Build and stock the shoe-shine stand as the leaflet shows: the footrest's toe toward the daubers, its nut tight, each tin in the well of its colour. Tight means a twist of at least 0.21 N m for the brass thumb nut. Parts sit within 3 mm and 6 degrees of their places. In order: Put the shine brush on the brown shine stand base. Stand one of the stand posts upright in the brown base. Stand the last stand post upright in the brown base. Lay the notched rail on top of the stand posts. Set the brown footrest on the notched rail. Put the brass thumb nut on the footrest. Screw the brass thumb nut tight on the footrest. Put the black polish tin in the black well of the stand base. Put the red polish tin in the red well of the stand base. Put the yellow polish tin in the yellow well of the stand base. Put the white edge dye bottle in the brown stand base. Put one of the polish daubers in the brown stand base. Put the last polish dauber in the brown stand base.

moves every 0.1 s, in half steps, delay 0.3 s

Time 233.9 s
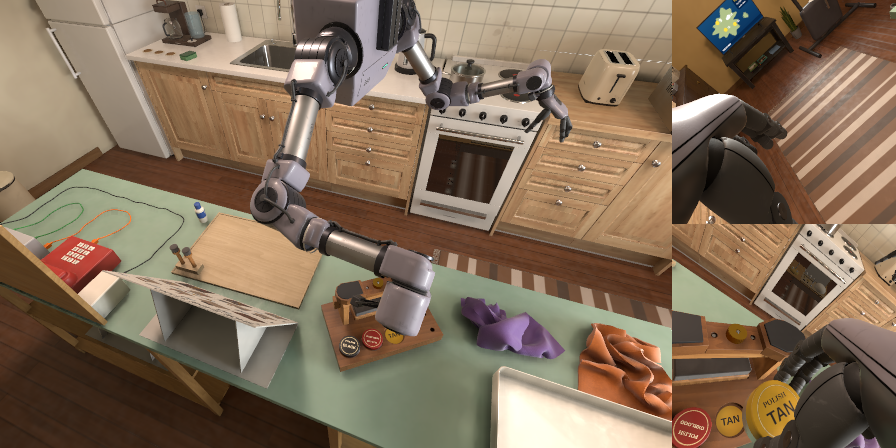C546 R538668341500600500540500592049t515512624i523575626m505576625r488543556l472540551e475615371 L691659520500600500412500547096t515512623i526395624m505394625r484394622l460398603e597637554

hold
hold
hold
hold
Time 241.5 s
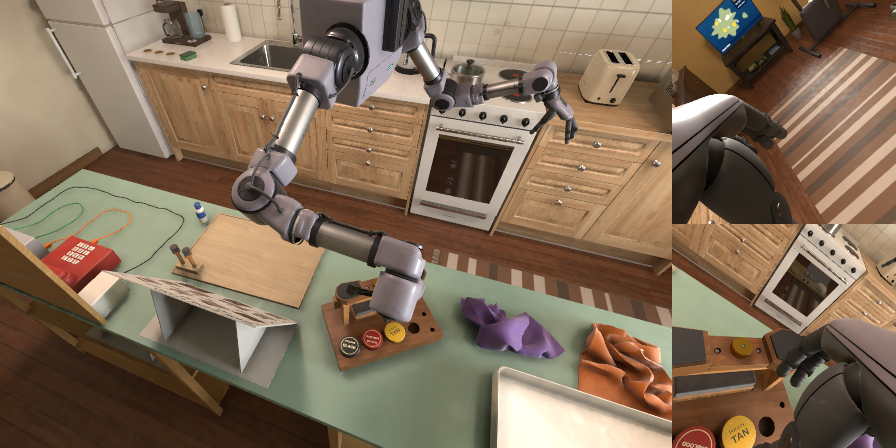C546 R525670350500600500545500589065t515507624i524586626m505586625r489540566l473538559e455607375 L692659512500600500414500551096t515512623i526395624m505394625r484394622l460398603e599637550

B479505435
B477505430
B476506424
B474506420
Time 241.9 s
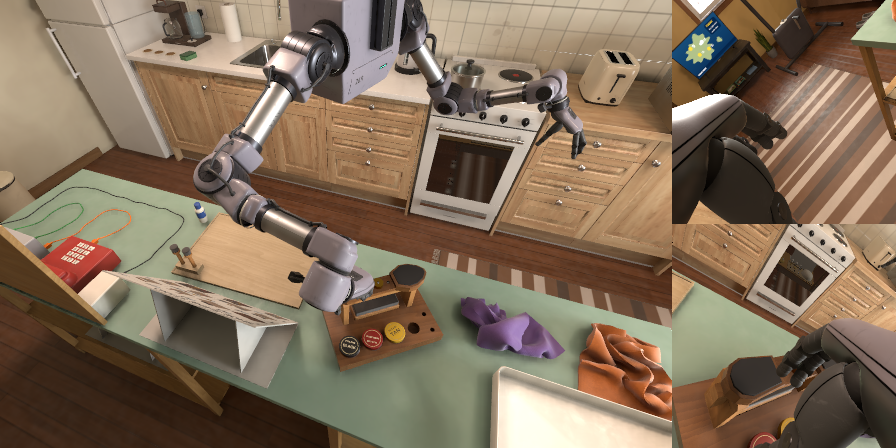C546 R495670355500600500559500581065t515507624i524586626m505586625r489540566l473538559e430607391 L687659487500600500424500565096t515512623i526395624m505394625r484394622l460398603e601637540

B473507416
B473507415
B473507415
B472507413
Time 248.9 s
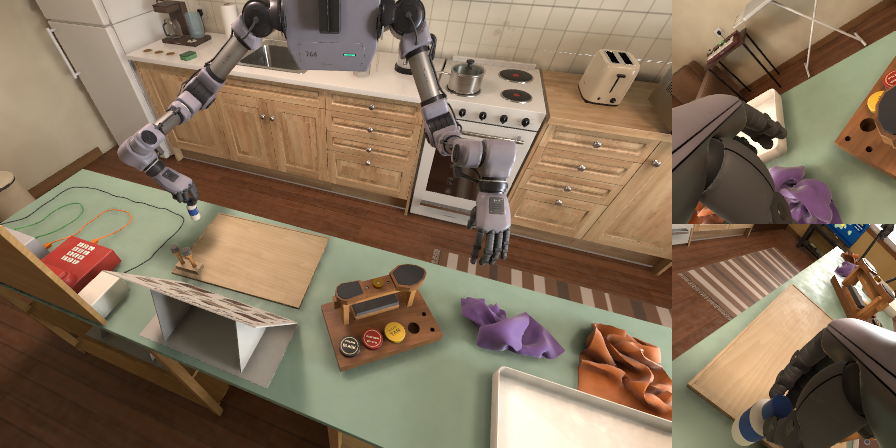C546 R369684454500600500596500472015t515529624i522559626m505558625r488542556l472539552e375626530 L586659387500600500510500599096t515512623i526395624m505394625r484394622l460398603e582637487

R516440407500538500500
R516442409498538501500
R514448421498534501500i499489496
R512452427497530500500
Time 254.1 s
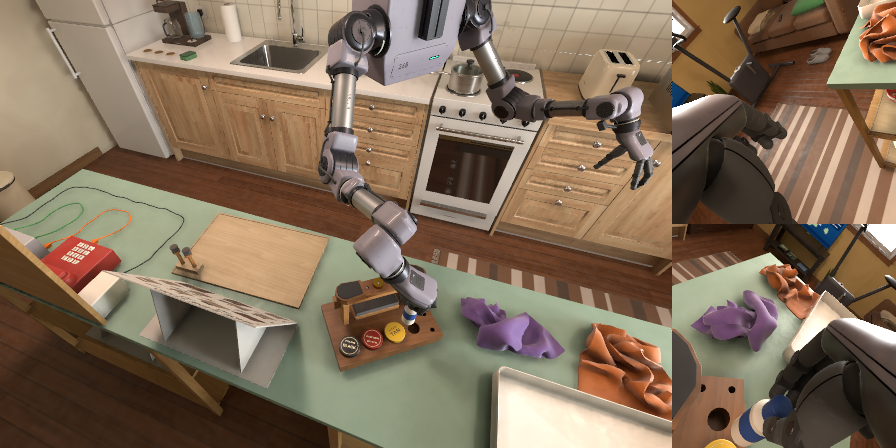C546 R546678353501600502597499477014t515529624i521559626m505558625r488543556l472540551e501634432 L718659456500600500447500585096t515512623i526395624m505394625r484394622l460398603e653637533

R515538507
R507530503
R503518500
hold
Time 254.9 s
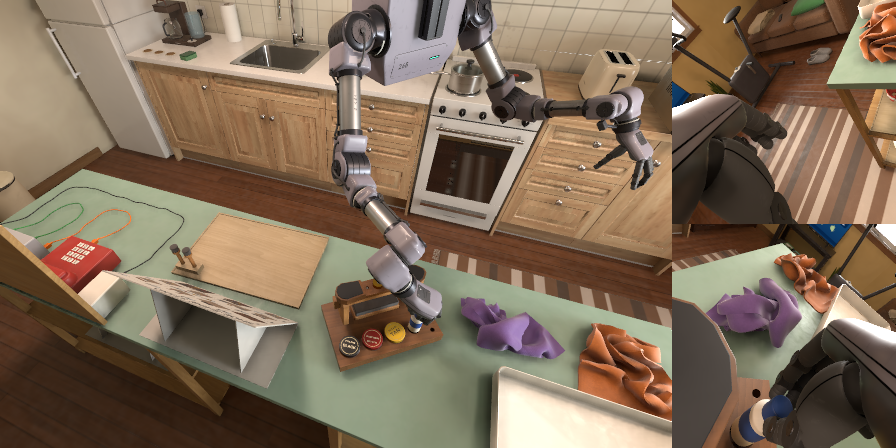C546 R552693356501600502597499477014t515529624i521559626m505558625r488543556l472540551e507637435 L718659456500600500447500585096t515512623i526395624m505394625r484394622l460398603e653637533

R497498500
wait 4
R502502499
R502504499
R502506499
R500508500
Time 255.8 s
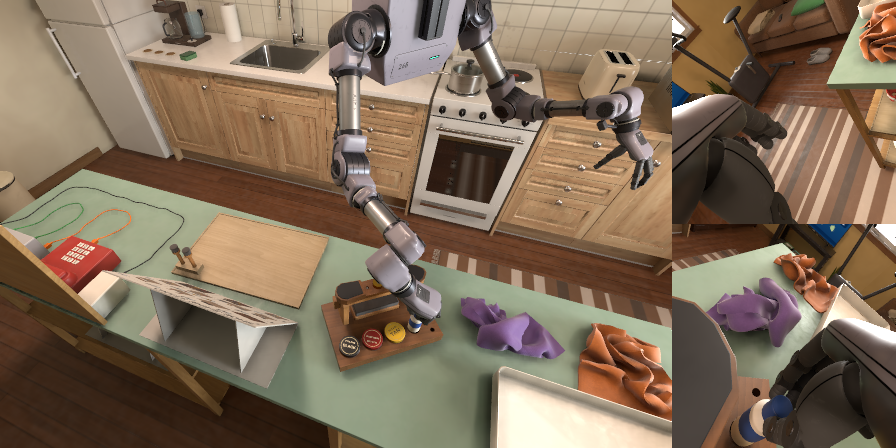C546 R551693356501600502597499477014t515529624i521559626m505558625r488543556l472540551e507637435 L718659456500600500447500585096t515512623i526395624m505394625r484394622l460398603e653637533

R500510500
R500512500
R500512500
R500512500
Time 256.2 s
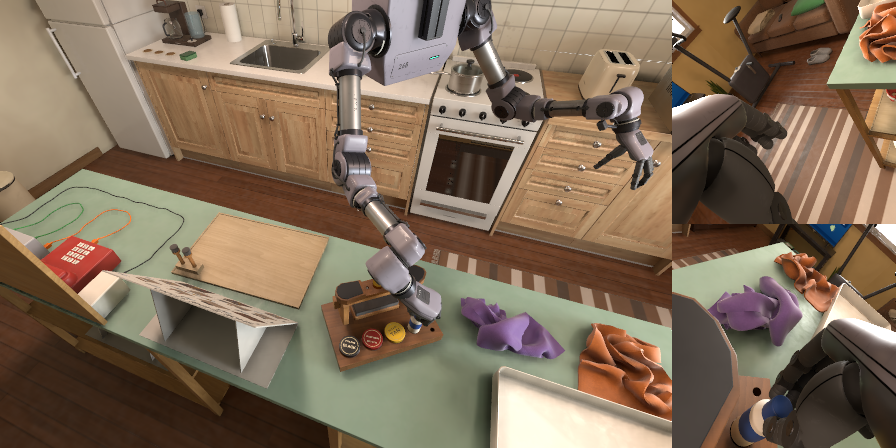C546 R552694355501600502597499477014t515529624i521559626m505558625r488543556l472540551e507636435 L718659456500600500447500585096t515512623i526395624m505394625r484394622l460398603e653637533

R500512500
R500512500
R500512500
R500510500
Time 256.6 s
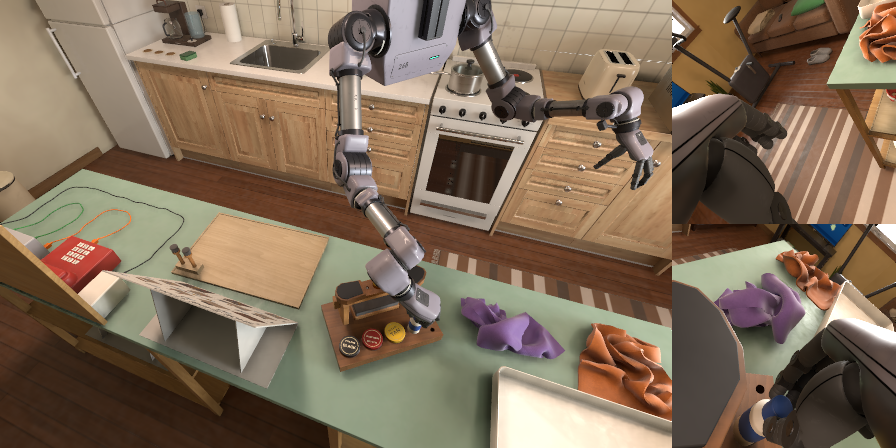C546 R552697355501600502597499477014t515529624i521559626m505558625r488543556l472540551e508636434 L718659456500600500447500585096t515512623i526395624m505394625r484394622l460398603e653637533

Rm500496499
hold
R498500501
hold
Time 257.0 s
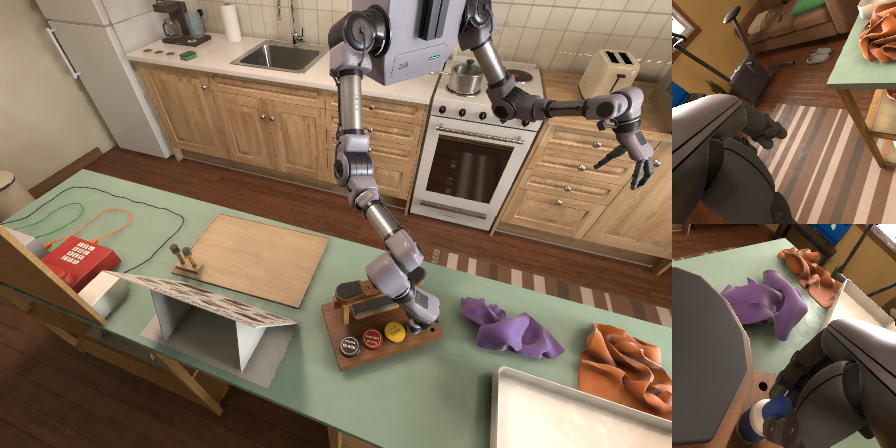C546 R552699355501600502597499477014t515529624i521559626m505558625r488543556l472540551e509636434 L718659456500600500447500585096t515512623i526395624m505394625r484394622l460398603e653637533

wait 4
Rt502511497i499492497m500497499
Rt500503500i500498500m500499500
Rt500499500i500501500m500501500
hold
Rt500500499m500501500
Rt500499500i500501500m500501500
Rt500496500i500504500m500504500
Rt500493500i501510499m500511499r500499504l500499503
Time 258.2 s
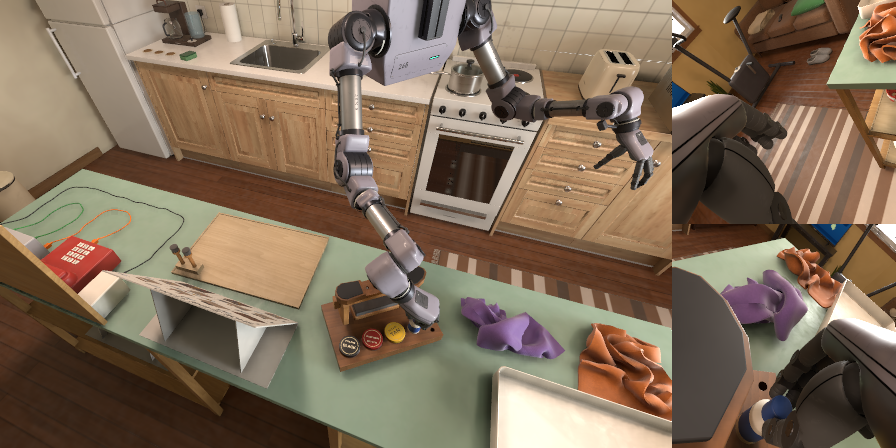C546 R551698355501600502597499477018t515527624i522560626m505559626r488543556l472540551e509636434 L718659456500600500447500585096t515512623i526395624m505394625r484394622l460398603e653637533

Rt500495500r500499505l500499504
Rt500499500i500505500m500505500r500499505l500499505
R500494500r500499505l500499504
R498476501t501503500r500499504l500499504
R487458499500502500500r500499504
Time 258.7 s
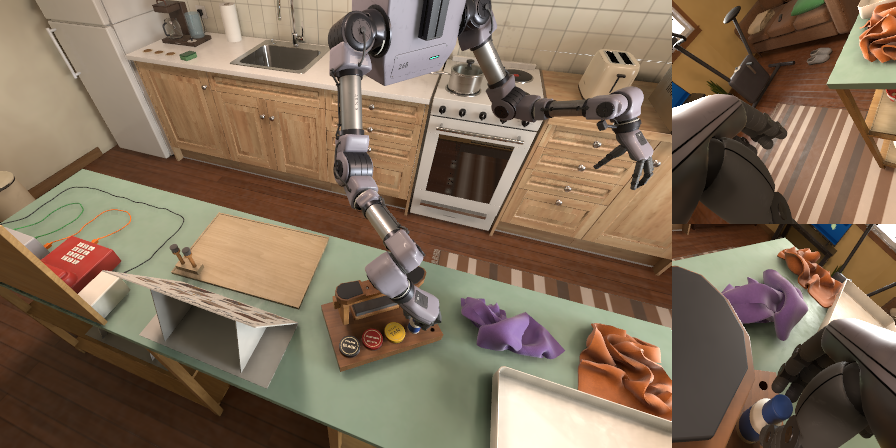C546 R551699355501600502597499477033t514522624i522569625m505569625r488542559l473539554e509636434 L718659456500600500447500585096t515512623i526395624m505394625r484394622l460398603e653637533

R461452494500506500500
R433452489500510500500
R408452485500514500500
R398452485500516500500
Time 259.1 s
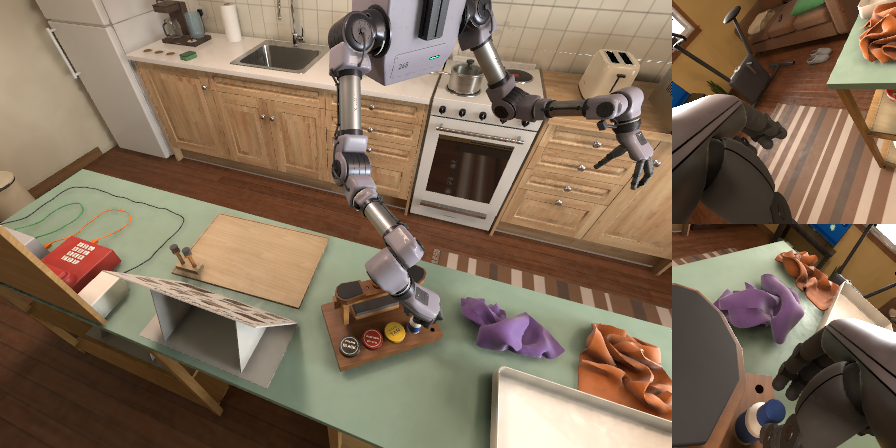C546 R550693355501600502597499476031t515524624i523570626m505569626r489540566l473538559e504637435 L718659456500600500447500585096t515512623i526395624m505394625r484394622l460398603e653637533

R398454485500516500500
R403458486500514500500
R411460486500512500500
R420464489500512500500
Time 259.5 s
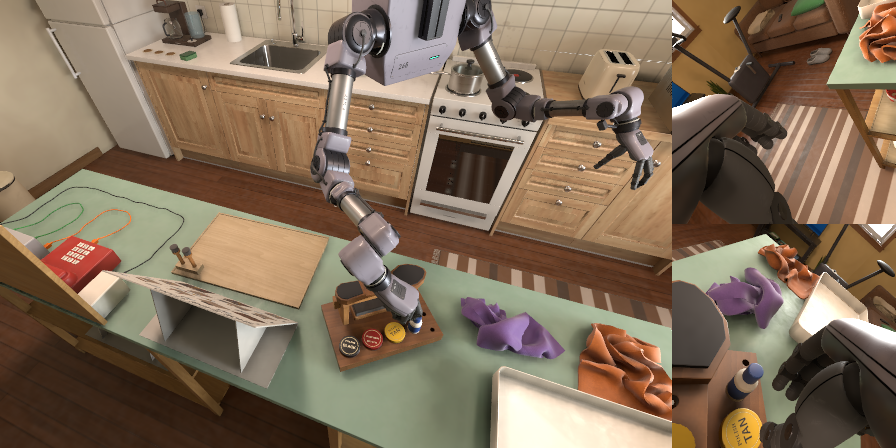C546 R533684353501600501595499468031t515524624i523570626m505569626r489540566l473538559e490635436 L718659456500600500447500585096t515512623i526395624m505394625r484394622l460398603e653637533

R433470489500510500500
R447478492500508500500
R469486495
hold
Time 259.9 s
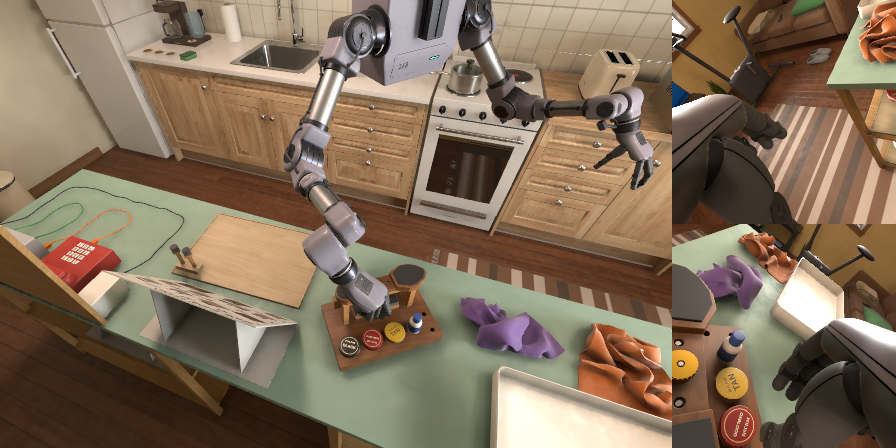C546 R513675350501600501591499458031t515524624i523570626m505569625r489540566l473538559e470626436 L718659456500600500447500585096t515512623i526395624m505394625r484394622l460398603e653637533

hold
hold
hold
hold
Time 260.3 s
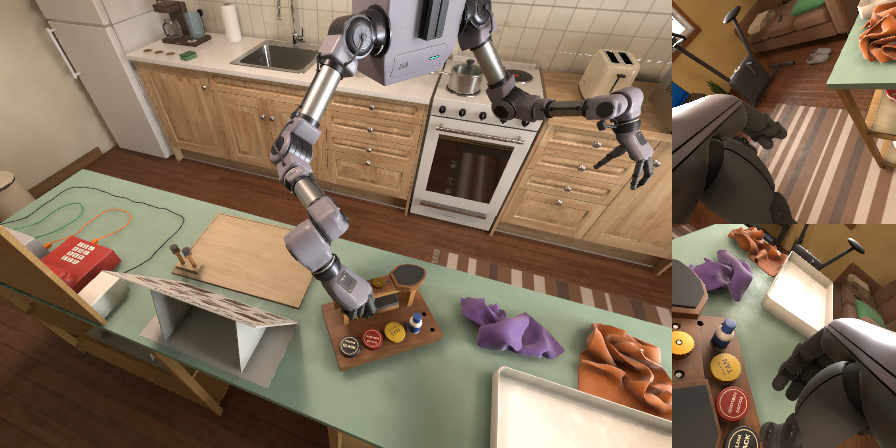C546 R508672349501600501590499456031t515524624i523570626m505569625r489540566l473538559e467624436 L718659456500600500447500585096t515512623i526395624m505394625r484394622l460398603e653637533

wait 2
B499499498
B497496490
R500502500 B493492476
B488486460
R497500500 B483481447
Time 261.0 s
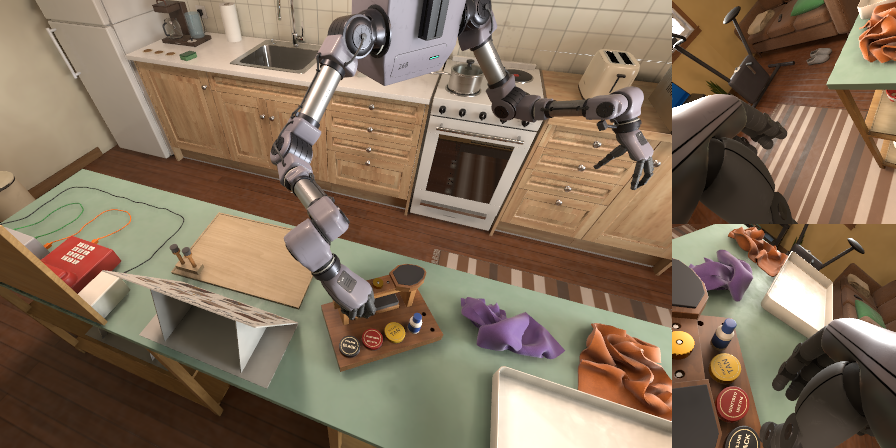C546 R506672349501600501589499455031t515524624i523570626m505569625r489540566l473538559e465624437 L717659455500600500448500585096t515512623i526395624m505394625r484394622l460398603e652637532

B479477436
B476476429
B475475425
B475474423
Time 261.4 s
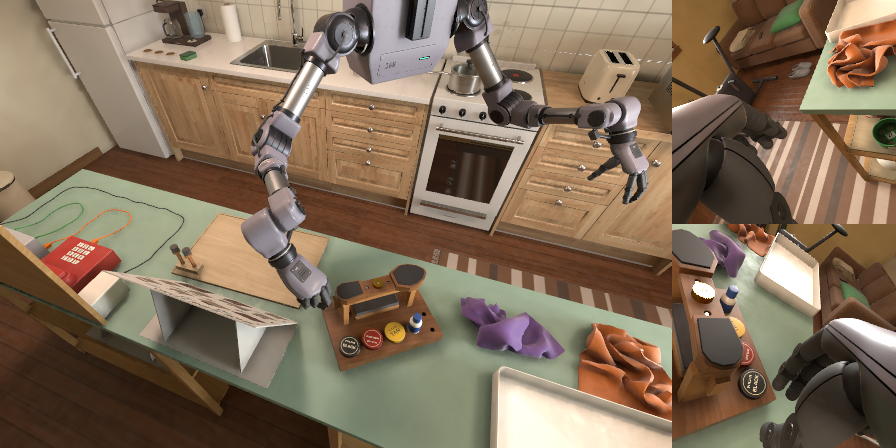C546 R472672359501600500582499443031t515524624i523570626m505569626r489540566l473538559e444624451 L695659433500600500461500592096t515512623i526395624m505394625r484394622l460398603e643637519

B476474426
B478477433
B482481443
B486485456
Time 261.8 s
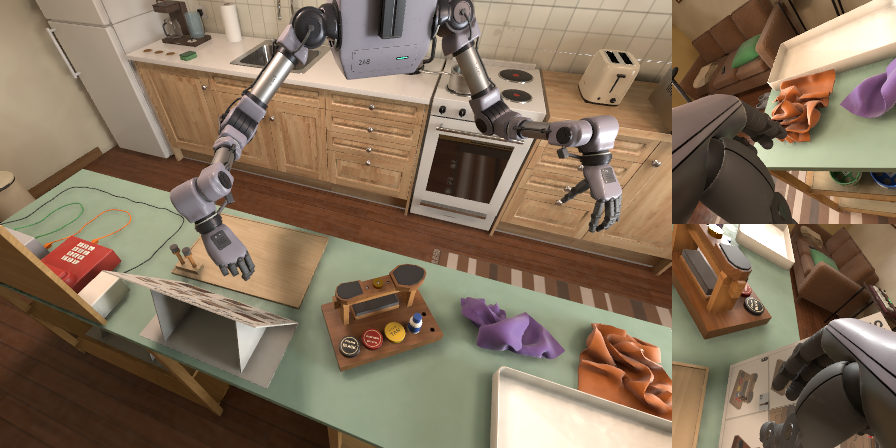C546 R423672383501600500568499427031t515524624i523570626m505569626r489540566l473538559e416624479 L657659408500600500481500598096t515512623i526395624m505394625r484394622l460398603e625637503

B491490471
B495495486
hold
hold
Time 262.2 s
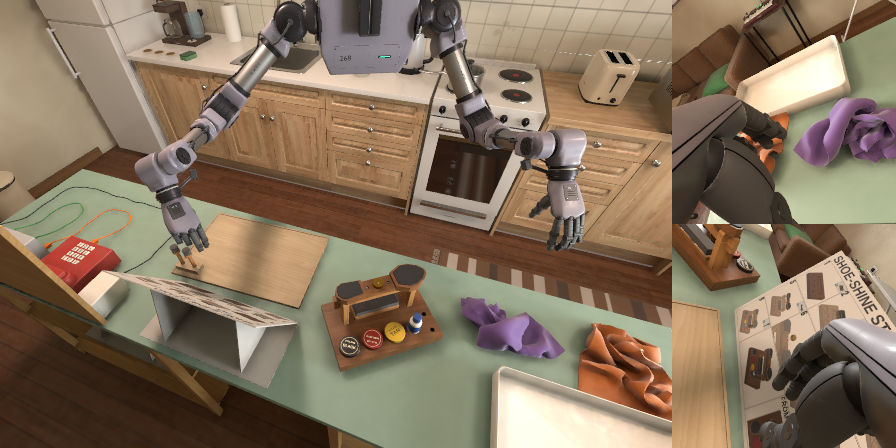C546 R396672404501600500557499418031t515524624i523570626m505569625r489540566l473538559e402624500 L632659397500600500495500600096t515512623i526395624m505394625r484394622l460398603e612637495

hold
hold
hold
R482506506500502500500t500497500i500502500m500503500
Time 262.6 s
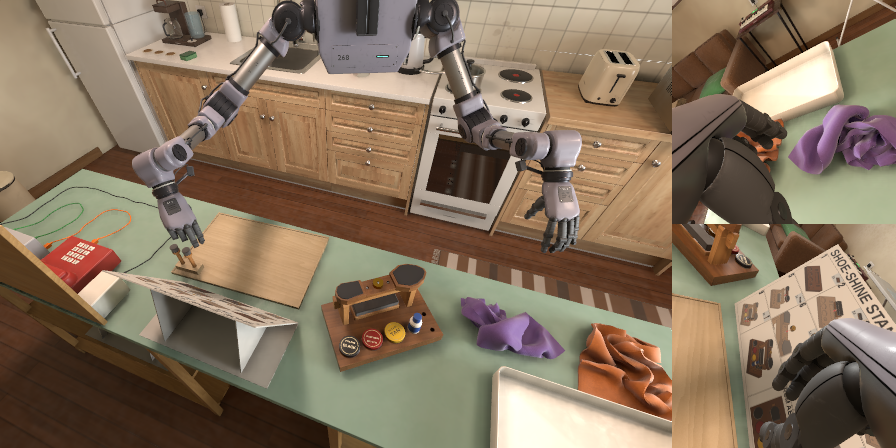C546 R395672405501600500557499418031t515524624i523570626m505569625r489540566l473538559e402624501 L631659396500600500495500600096t515512623i526395624m505394625r484394622l460398603e612637495

R465512513500506500500
R445518520500510500500m500502500
R440520523500510500500
R436522524500510503500
R442520519500510503500
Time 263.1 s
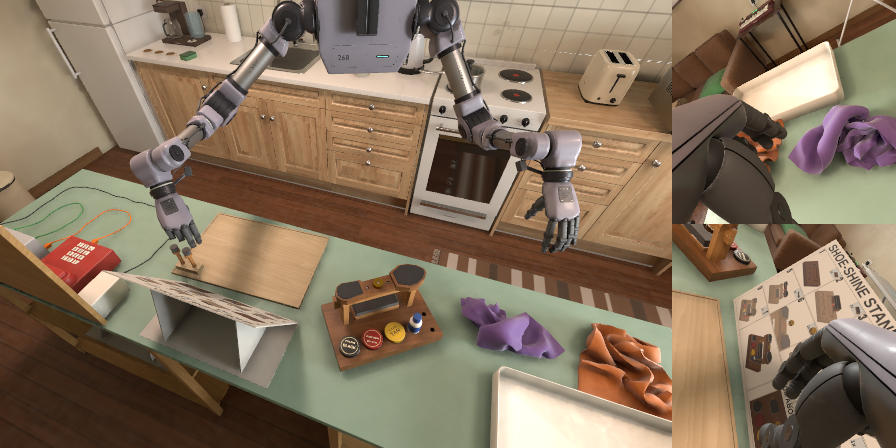C546 R391674406501600500555499416035t515522624i523572626m505572626r489540566l473538559e400622502 L631659396500600500495500600096t515512623i526395624m505394625r484394622l460398603e612637495

R451516518500510500500
R457514516500508500500
R474508509
hold
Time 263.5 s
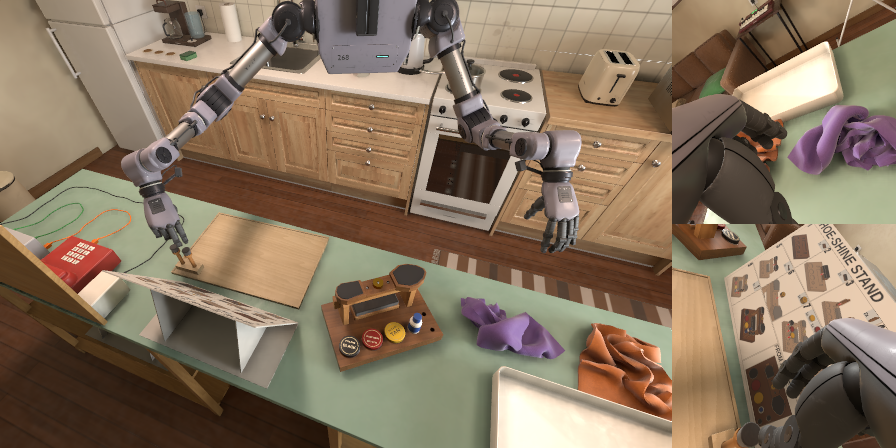C546 R380678410500600500549500413036t515522624i523572626m505572626r489540566l473538559e397620504 L631659396500600500495500600096t515512623i526395624m505394625r484394622l460398603e612637495

hold
hold
hold
hold
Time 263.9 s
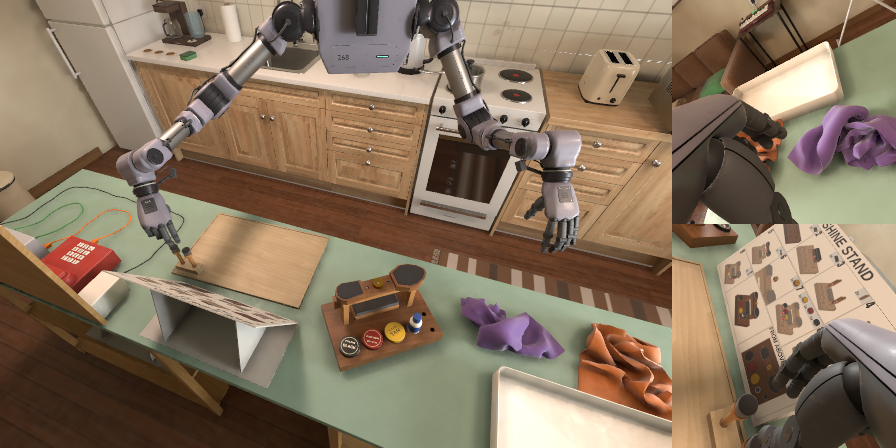C546 R374680412500600500546500411036t515522624i523572626m505572626r489540566l473538559e396619504 L631659396500600500495500600096t515512623i526395624m505394625r484394622l460398603e612637495

hold
R502500499
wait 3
R508516497
R516532495
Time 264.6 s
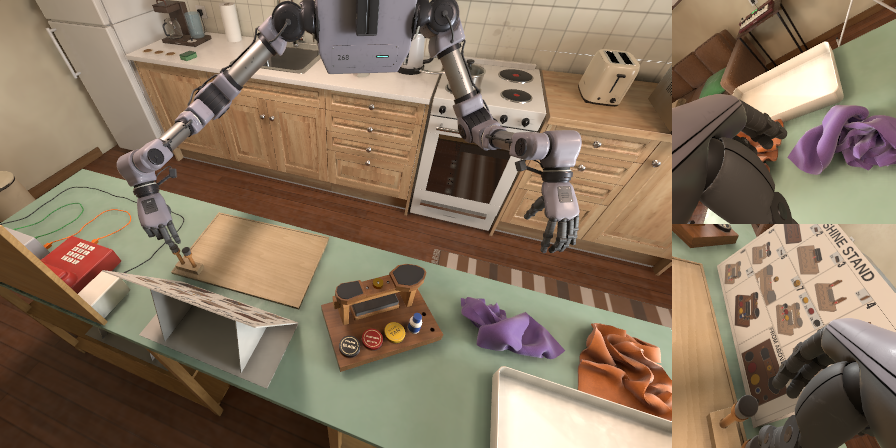C546 R374680412500600500546500411036t515522624i523572626m505572626r489540566l473538559e396619504 L631659396500600500495500600096t515512623i526395624m505394625r484394622l460398603e612637495

R523546494
R518548494
R511544495
R506542498
R502534499
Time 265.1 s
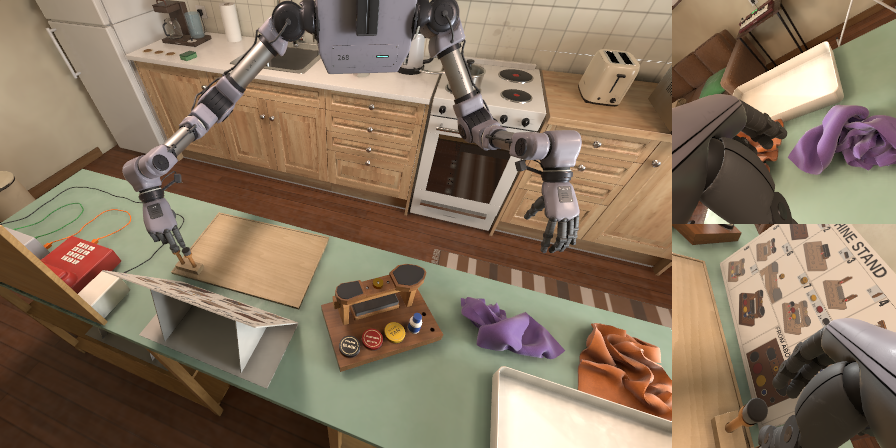C546 R377685412500600500546500411036t515522624i523572626m505572626r489540566l473538559e399622502 L631659396500600500495500600096t515512623i526395624m505394625r484394622l460398603e612637495

R502528499
R500516500
hold
hold
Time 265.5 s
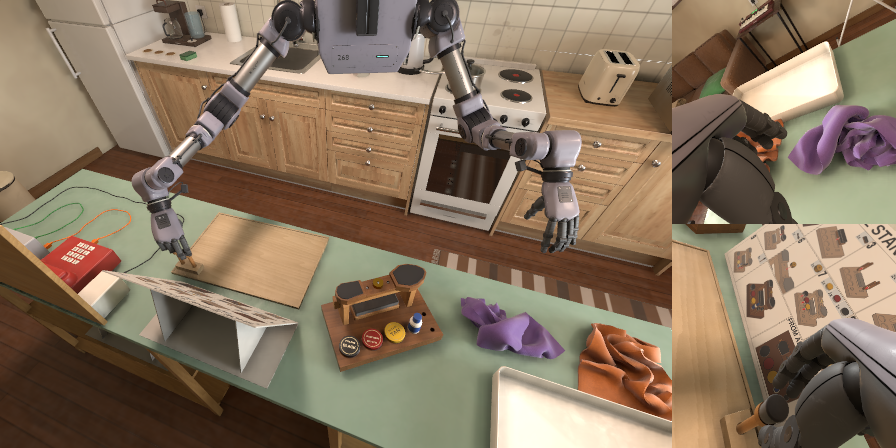C546 R378694411500600500546500411036t515522624i523572626m505572626r489540566l473538559e404625499 L631659396500600500495500600096t515512623i526395624m505394625r484394622l460398603e612637495

hold
Rt500502500i500497500m500498500
Rt500505500i499494500m500494500
Ri499494500
Rt500504500i499493500m500494500
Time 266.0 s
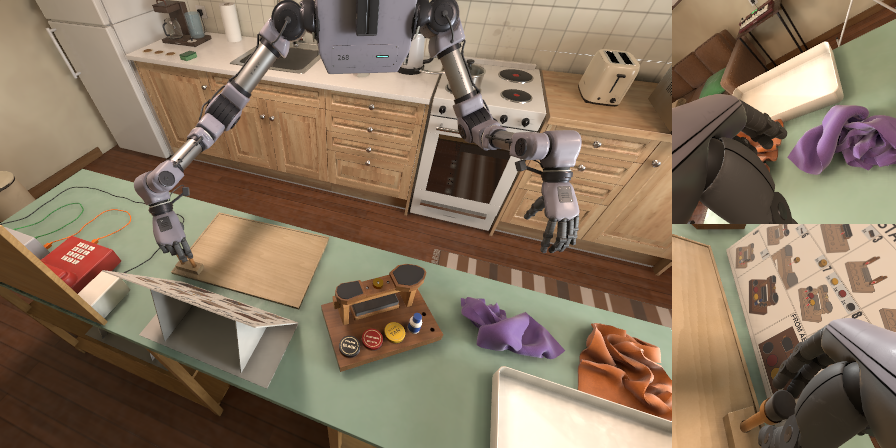C546 R378696411500600500546500411036t515522624i523572626m505572626r489540566l473538559e405626498 L631659396500600500495500600096t515512623i526395624m505394625r484394622l460398603e612637495

Rt500504500i499493500m500494500
Rt500504500i499493500m500494500
Rt500504500i499493499m500494499
Rt500499500i500498499m500494500
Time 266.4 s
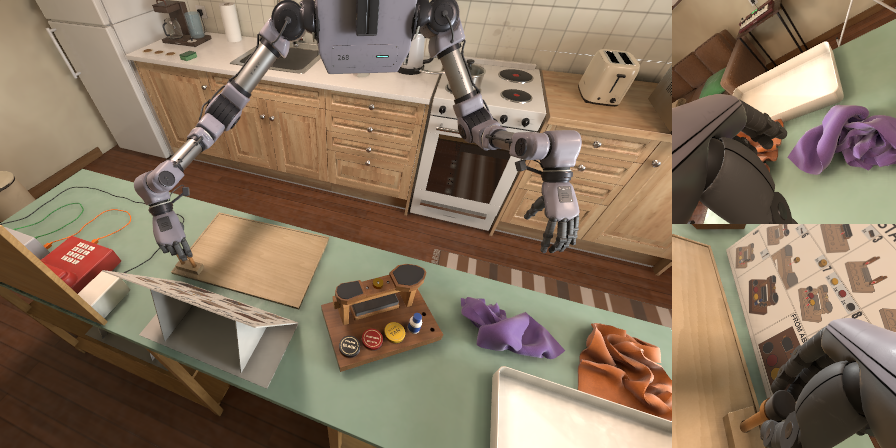C546 R378696411500600500546500411024t515526624i522565626m505566626r489540566l473538559e405626498 L631659396500600500495500600096t515512623i526395624m505394625r484394622l460398603e612637495

Rt500505499i500496499m500498499
Rt501513497i499493498m500497498r500500498l500500499
Rt501516496i499492498m500497498r500500497l500500497
Rm500495498r500500497
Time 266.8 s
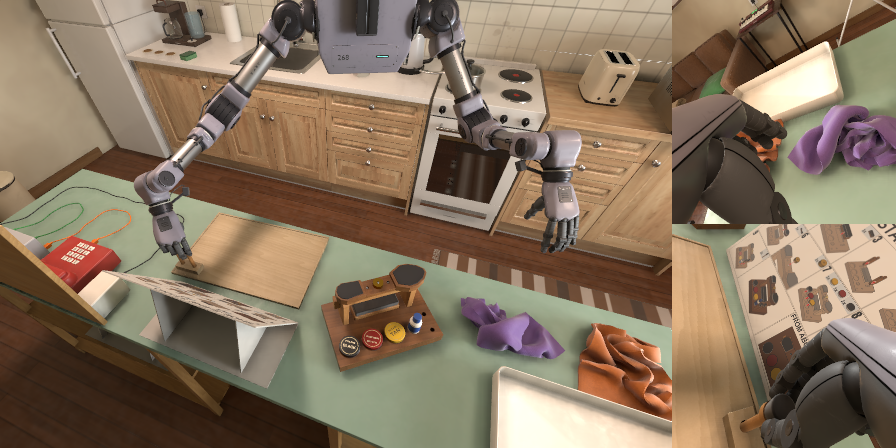C546 R378696411500600500546500411019t515526625i522560626m505559626r489540566l473538559e405626498 L631659396500600500495500600096t515512623i526395624m505394625r484394622l460398603e612637495

Ri499491497r500500497l500500498
Rt502514496m500494497r500500497l500500498
Rr500500497l500500498
Rt502515496r500500497l500500498
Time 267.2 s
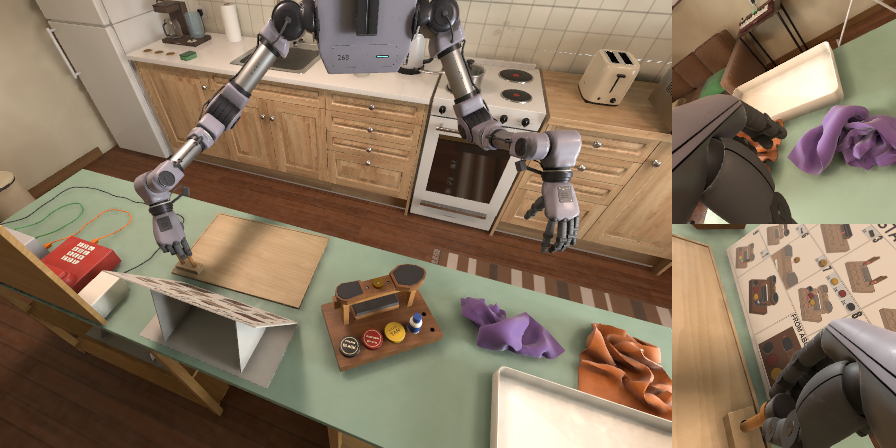C546 R378696411500600500546500411016t515529624i522559626m505560625r489540563l473538556e405626498 L631659396500600500495500600096t515512623i526395624m505394625r484394622l460398603e612637495

R500496500i499490497r500501497l500501498
R500478500m500494498r500501497l500501498
R500456500500498500500t502516496l500501498
R508436504500486500500t502516495m500493497r500501498
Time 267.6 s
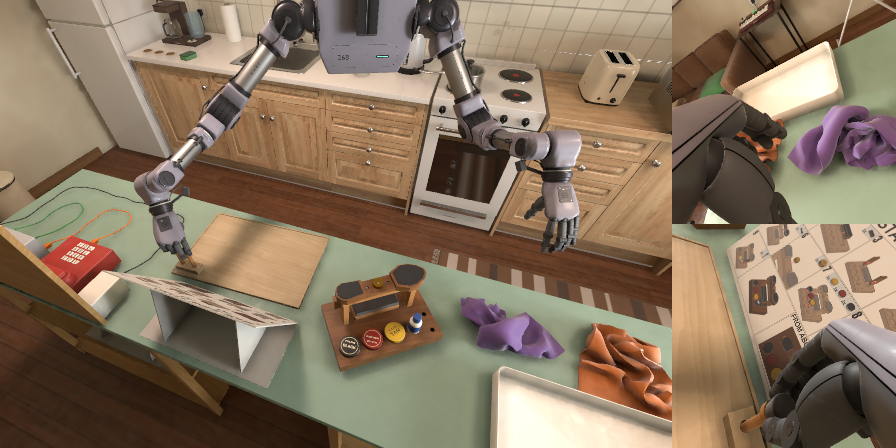C546 R378696411500600500546500411016t515529624i521559626m505559625r489540559l473538554e405626498 L631659396500600500495500600096t515512623i526395624m505394625r484394622l460398603e612637495

R520428508500470500500t502517495l500501499
R531426512500454500500t502518495i499489496r500501499l500501499
R539428513502442499500i499488496m500492497r500501500
R541434515502438499500
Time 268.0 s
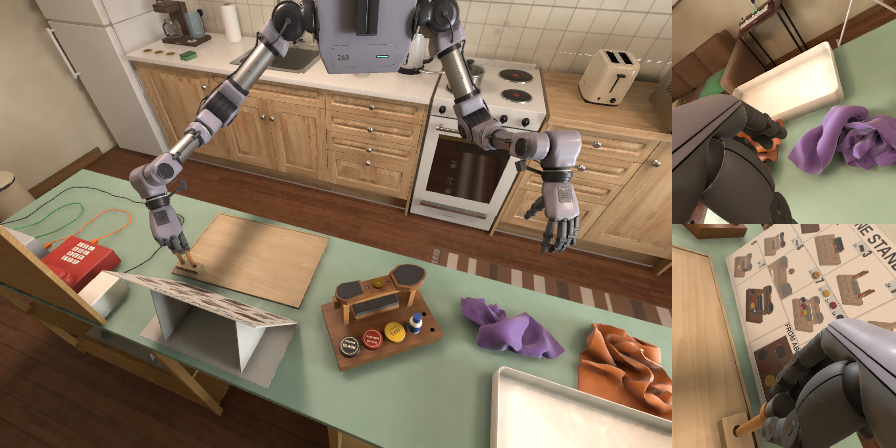C546 R380686411500600500552500415016t515529624i521559626m505559625r488542556l472539552e400622502 L631659396500600500495500600096t515512623i526395624m505394625r484394622l460398603e612637495

R539436513500440497500
R535442514500446497500t503519494i499489496
R531446512502452499500
R529454509502456499500
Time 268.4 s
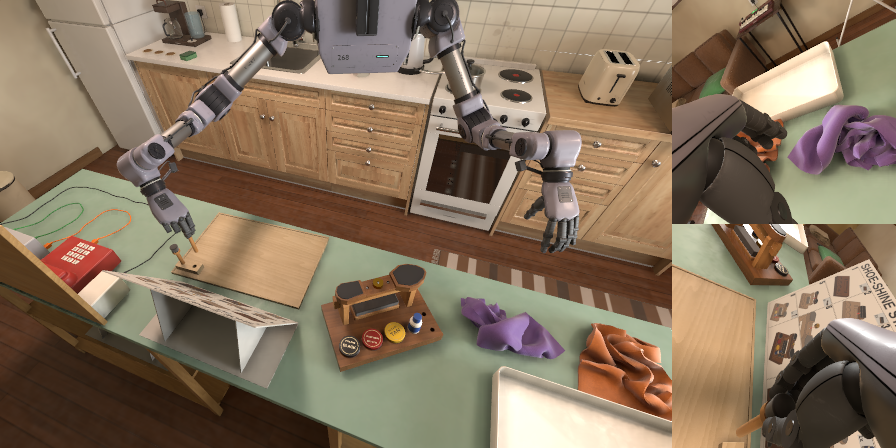C546 R387672414499600500581500442016t515529624i521559626m505559626r488543556l472540551e397618499 L631659396500600500495500600096t515512623i526395624m505394625r484394622l460398603e612637495

R525462507502464499500
R515478504502478499500
hold
hold
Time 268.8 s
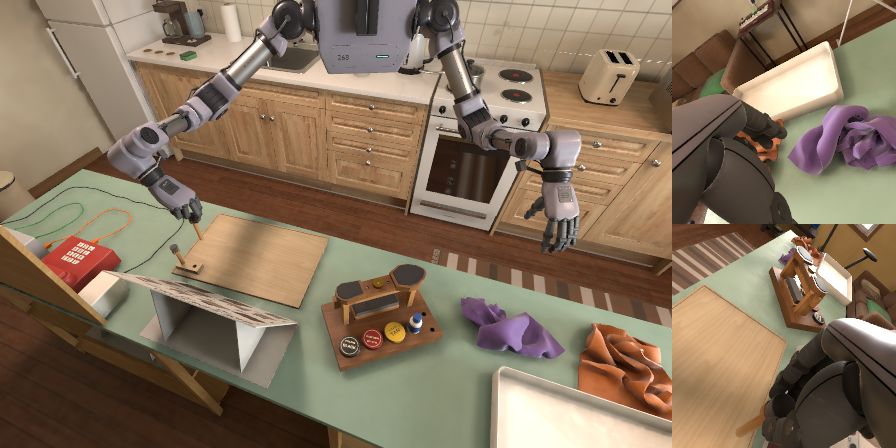C546 R393662416500600500595500468015t515529624i521559626m505559626r488543556l472540551e398616496 L631659396500600500495500600096t515512623i526395624m505394625r484394622l460398603e612637495

hold
R500498500 B500500501
B502501506
B504502515
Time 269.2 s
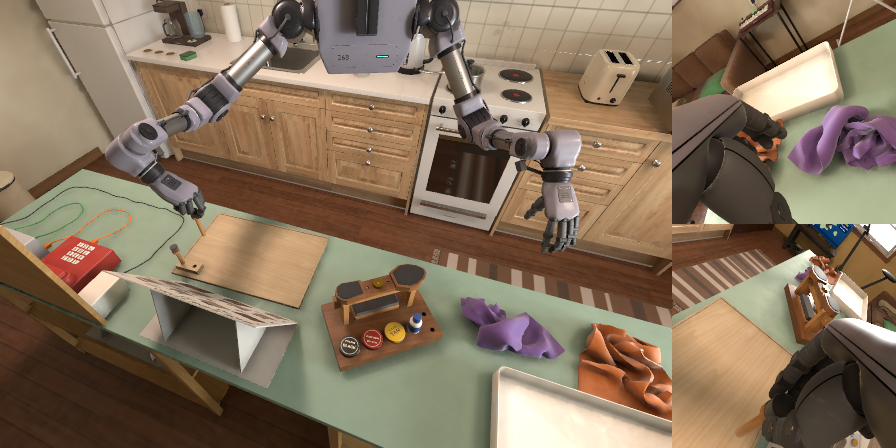C546 R395659417500600500597500478015t515529624i521559626m505559626r488543556l472540551e398616494 L631659396500600500495500600096t515512623i526395624m505394625r484394622l460398603e612637495

B507503526
B510505537
B513506548
B516507556
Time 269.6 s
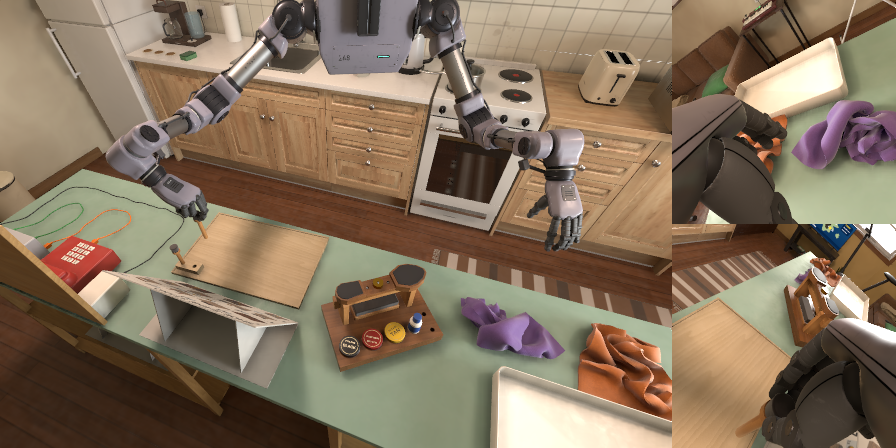C546 R399659413500600500598500480015t515529624i521559626m505559626r488543556l472540551e400616491 L635659398500600500493500600096t515512623i526395624m505394625r484394622l460398603e613637496

B518508565
B519510570
B520511576
Rt501518495 B521511580
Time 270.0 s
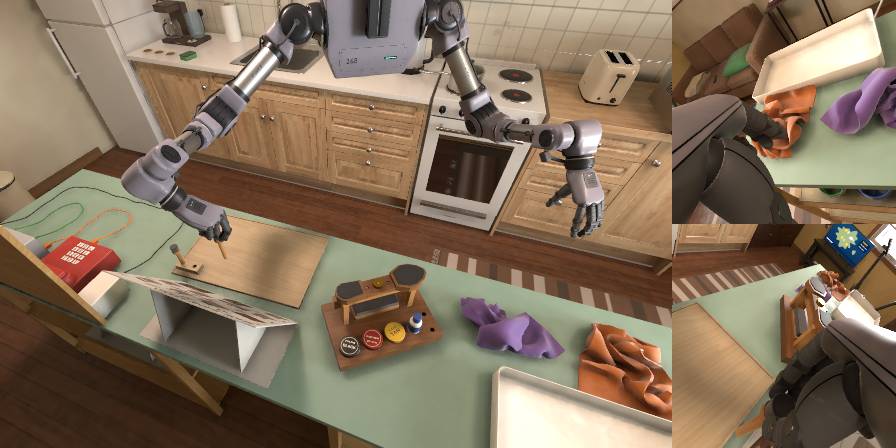C546 R425659388500600501600500497015t515529624i521559626m505559626r488543556l472540551e414616464 L661659413500600500476500597096t515512623i526395624m505394625r484394622l460398603e623637507

B522511582
B522511582
B522511582
R500500500499500498500 B522511581
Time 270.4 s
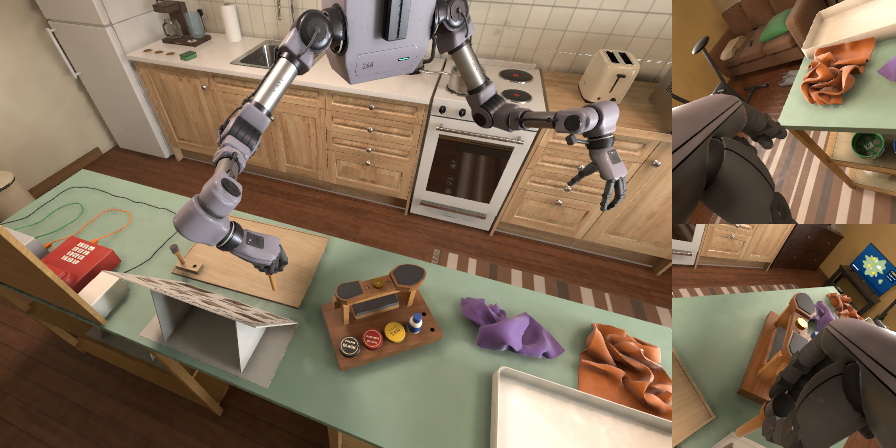C546 R467659363500600501598500520015t515529624i521559626m505559626r488543556l472540551e439616434 L691659441500600500455500589096t515512623i526395624m505394625r484394622l460398603e633637523

B521510577
B519509571
B517508565
B515507555
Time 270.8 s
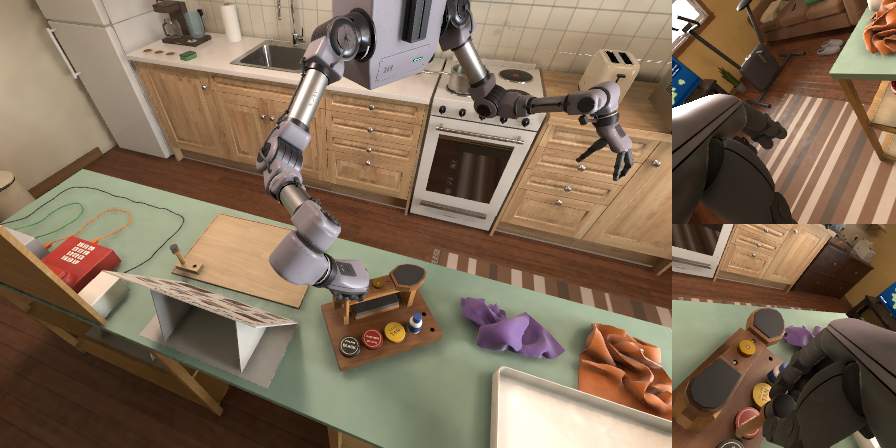C546 R509659348500600501592499539015t515529624i521559626m505559626r488543556l472540551e463616415 L712659470500600500437500578096t515512623i526395624m505394625r484394622l460398603e638637537

B512506546
B510505536
B507503526
B504502515
